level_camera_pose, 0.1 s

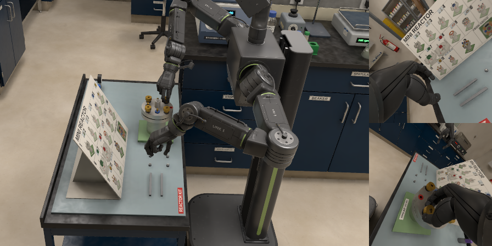R 10 979 1569, 0 100 2, -32 2 -95, 17, tips 12 23 104, 20 51 104, 5 55 105, -8 34 48, -18 34 43. L -10 941 1162, 0 100 0, 100 0 4, 33, tips 12 -17 104, 20 -62 106, 5 -62 105, -8 -34 55, -18 -33 50. Base. Camera 1146, 5 57 82, 100 -8 0
R502745642500600502468502405017t500500500i500500500m500500500r500500500l500500500 L498735540500600500600500504033t500500500i500500500m500500500r500500500l500500500 B500500500

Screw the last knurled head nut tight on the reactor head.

R502744642499600501424500435002t503516495i499494498m500490496r500501499l500501499 L498735541500600500600500504032
